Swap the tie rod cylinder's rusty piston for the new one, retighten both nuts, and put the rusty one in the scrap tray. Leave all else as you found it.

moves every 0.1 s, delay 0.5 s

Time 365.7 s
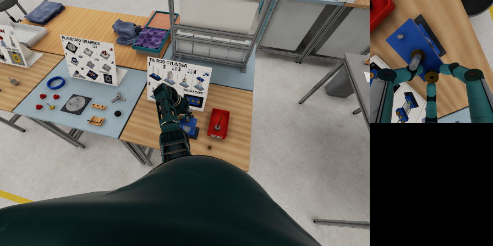C560 R491693367500600500402500483038t500473652i524514652m476514652e488628300

R501500499500459500500
R501500499500458500500
R501500500500458500500
R500500500500457500500
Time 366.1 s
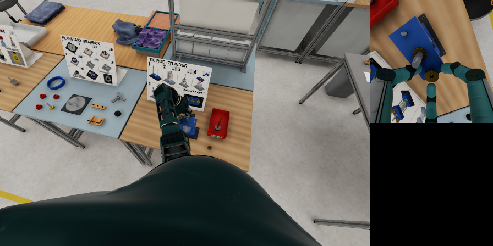C560 R491692367500600500404500471041t500471652i525514652m475514652e488629298

R500501500501463500500
R501502500501473501500
R501502500500483501500
R500501500500493500500
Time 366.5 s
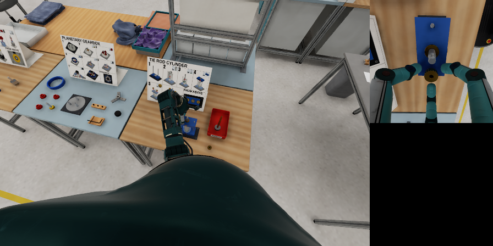C560 R491692367500600499444500417041t500471652i525514652m475514652e493637288

R500501500
hold
hold
hold
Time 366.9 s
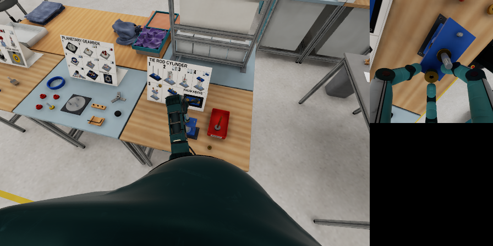C560 R491693367500600500481500402041t500471652i525514652m475514652e495639284

hold
R500501499
hold
hold
hold
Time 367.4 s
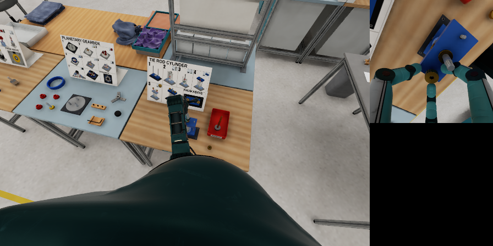C560 R491693367500600500484500401041t500471652i525514652m475514652e496640284

Rt500505500i496498500m504498500
Rt500511500i491495500m509495500
Rt500512500i490494500m510494500
Rt500502499i497498499m503499499
Rt500507496i490494495m509495495
Rt500514493i483490490m517490490
Rt500516493i481489489m519489489
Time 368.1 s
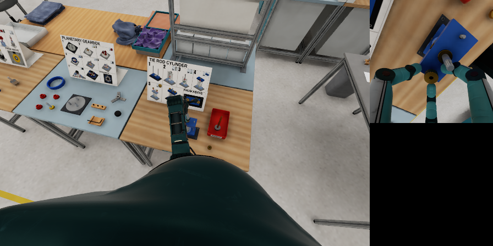C560 R491693367500600500484500401040t500472652i524514652m476514652e496640283

Rt500511495i486492492m515492492
R500499500500512500500
R500499500500534500500m514492493
R500499500500550500500
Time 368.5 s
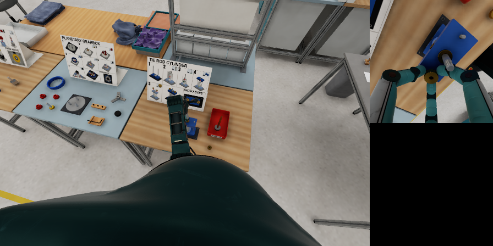C560 R491693367500600500484500401022t500480651i516509651m483510651e496640283

R500499500500555500500t500512495i485491492m515491492
R500500500500555500500t500514494i483490490m518490490
R500500500500555500500t500516492i481489488m520488488
R501499500500543499500i479488487m521488487
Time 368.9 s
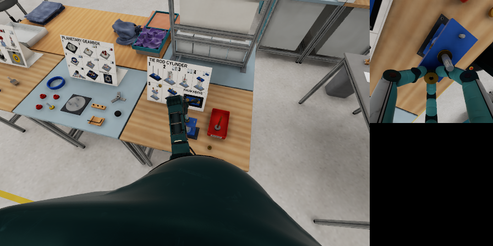C560 R491694367500600500471500404020t500481651i516509651m484509651e494639285

R501499500499521499500
hold
R501499500500500500500
Rt500511495i486492492m515492492
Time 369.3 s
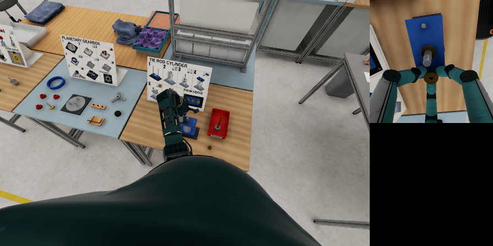C560 R491694367499600500416500446020t500482651i516509651m484509651e490634292

Rt500512494i484491491m516491491
Rt500506497i492495496m509495496
Rt500501500i499500500m501500500
Rt500499500i501500500m499500500
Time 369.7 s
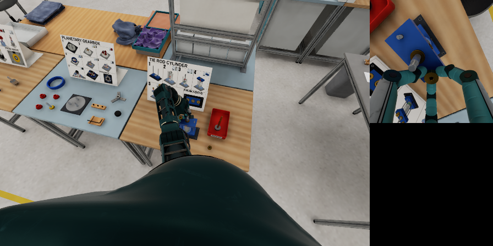C560 R491694366500600500402500483020t500482651i515509651m484509651e488628299

Rt500499500i501501500m499501500
Rt500498499i501501499m499501499
R500500500t500497499i502501499m498501499
Rt500493500i506504500m494503500
Rt500493501i506504501m493504501
Rm495503501
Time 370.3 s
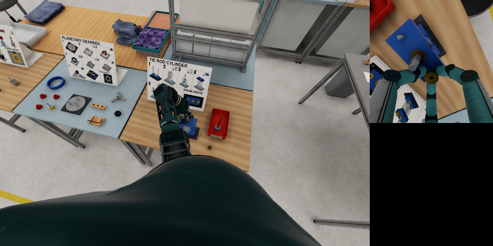C560 R491693367501600500402501483024t500480652i517510652m482510652e488628300

Rt500497501i503502501
R500499500500496500500t500498501
R500497500500489500500
R500497500500478500500
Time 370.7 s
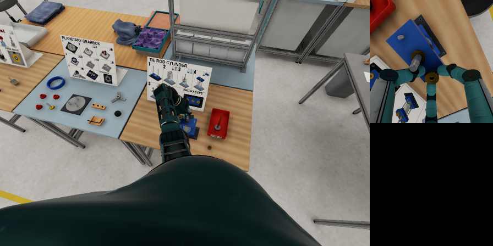C560 R491693367500600500402500482033t500476651i521512651m479512651e488628300

R500499499500466501500
R500500499500460501500
R500499500500458500500
R501499500501457500500
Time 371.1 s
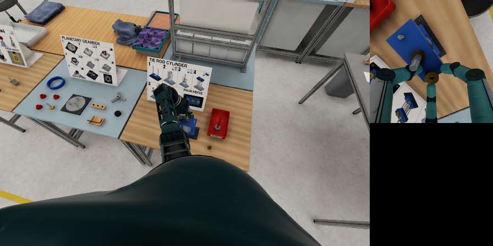C560 R491693367500600500402500480041t500472652i525514652m475514652e488628299

R501500500501457500500
R501502500501463500500
R501503500500473500500
R500503500500483500500
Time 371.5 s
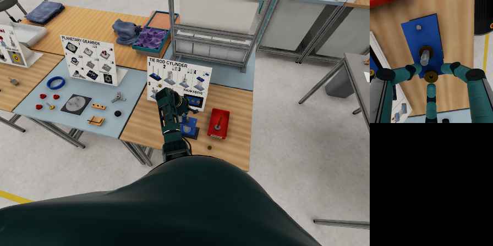C560 R491692367500600499426499433041t500471652i525514652m475514652e491636289

R500501500
hold
hold
hold
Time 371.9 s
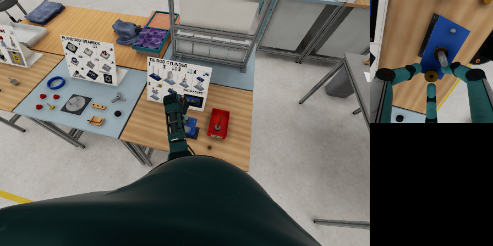C560 R491693367500600500474500403041t500471652i525514652m475514652e495639284

R500500500500500500500t500506500i496498500m504498500
Rt500511500i491495500m509495500
Rt500512500i490494500m509495500
Rt500505500i494497500m508495500
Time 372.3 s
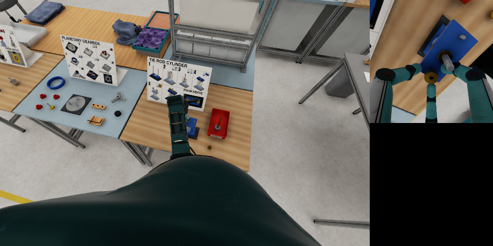C560 R491693367500600500484500401041t500471652i525514652m475514652e496640283

Rt500502500i496497500m504498500
Rt500505497i495497497m505497497
Rt500512494i486492492m513493492
Rt500515493i483490490m516490490
R500500499500512500500
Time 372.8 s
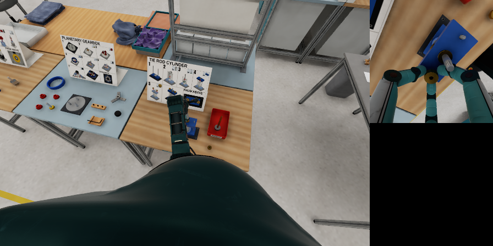C560 R491693367500600500485500401023t500481653i517510653m482510653e496640283

R500500499500534500500
R500500499499550500500t500514493m517490490
R500500499500555500500t500516492i482489489m519489489
R500500500500555499500t500518491i480488487m521487487
R499499500499555500500t500519490i479487486m522487486
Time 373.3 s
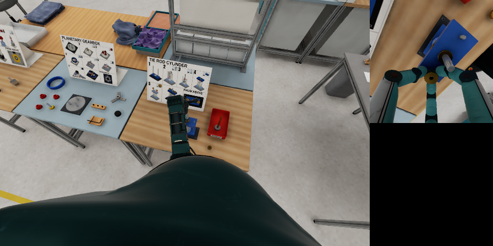C560 R491693367500600500478500403020t500482652i515509652m484509652e495640283

R500499500500543500500m522487486
R500499500500521499500m522487486
Rm522487486
hold
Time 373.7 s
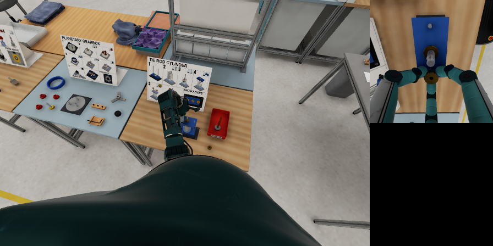C560 R491694367500600500416500446019t500483652i515509652m484509652e490634292

hold
hold
hold
R500498501
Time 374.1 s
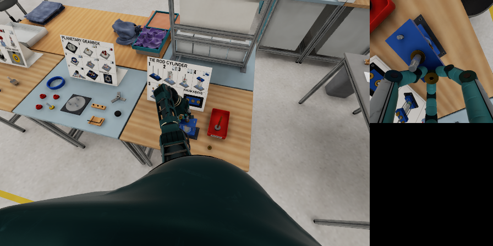C560 R491693366500600500401500483019t500483652i515509651m484509651e488628299

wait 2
Rt500509496i489493494m512493494
Rt500499500i499500500m501500500
Ri501500500m499500500
R500499500t500499500i501500500m499501500
Rt500499499i501501499m498501499
Rt500498499i501501499m498501499
Rt500491500i507504499m493504500
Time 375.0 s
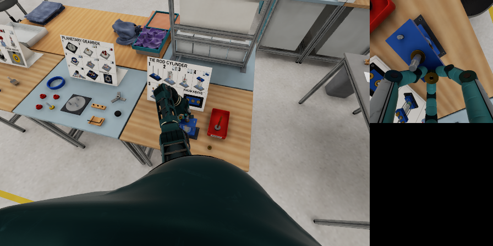C560 R491693366500600500402500482020t500483652i516509652m484509652e488628300

Ri507504500
hold
hold
R500499500500496500500m499501501
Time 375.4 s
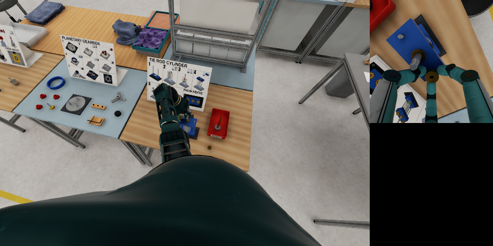C560 R491693367500600500402500482025t500480652i518511652m482510652e488628300

R500498500500489500500t500499500
R500498500500478500500
R500499499500467500500
R500499499500460500500
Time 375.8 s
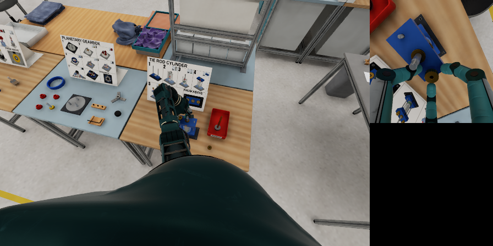C560 R491693367500600500402500482041t500472652i525514652m475514652e488628300

R500500500500457500500
R500500500500457500500
R501500500500458501500
R501501501501463501500
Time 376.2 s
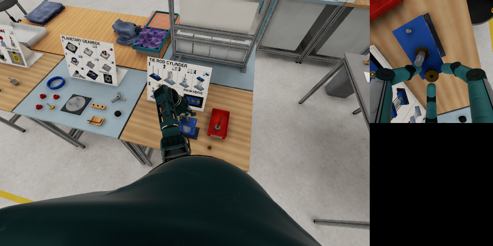C560 R491692367500600500412500453042t500471652i525515652m475515653e489633294

R501503501501472500500
R501503500500483500500
hold
R500500499500499500500
